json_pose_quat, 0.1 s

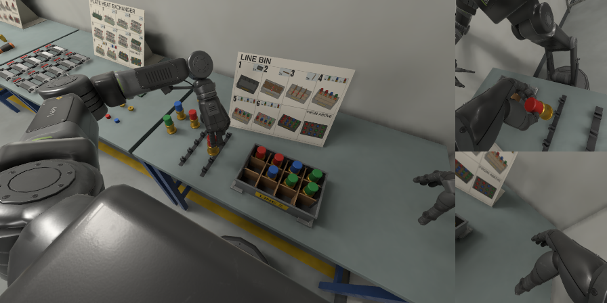R 425 -331 1026, 0 0 -100, 100 1 0, 96, tips 15 -12 123, 21 106 124, 4 106 125, -13 107 122, -28 104 102. L 360 253 998, 0 0 -100, 60 80 0, 23, tips 15 -29 124, 24 -68 125, 5 -66 124, -11 -43 56, -22 -41 51. Base. Head 28 56. Camera 54 33 1476, 49 26 -83, 47 -88 0
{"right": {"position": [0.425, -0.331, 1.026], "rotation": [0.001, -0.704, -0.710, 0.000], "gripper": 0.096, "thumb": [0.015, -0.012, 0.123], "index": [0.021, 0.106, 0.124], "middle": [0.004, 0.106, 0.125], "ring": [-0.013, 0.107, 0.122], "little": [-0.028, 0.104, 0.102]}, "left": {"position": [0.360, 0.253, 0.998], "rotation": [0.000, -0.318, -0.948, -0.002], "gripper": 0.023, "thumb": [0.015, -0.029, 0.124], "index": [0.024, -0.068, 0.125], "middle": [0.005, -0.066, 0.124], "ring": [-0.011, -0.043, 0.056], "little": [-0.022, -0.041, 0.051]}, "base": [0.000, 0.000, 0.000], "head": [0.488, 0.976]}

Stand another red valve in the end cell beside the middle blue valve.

{"right": {"rotation": [0.001, -0.704, -0.710, -0.001]}, "left": {"position": [0.369, 0.192, 1.012], "rotation": [-0.001, -0.357, -0.934, 0.000], "gripper": 0.008, "thumb": [0.018, -0.050, 0.117], "index": [0.022, -0.054, 0.121], "middle": [0.006, -0.058, 0.121], "ring": [-0.010, -0.043, 0.056]}}
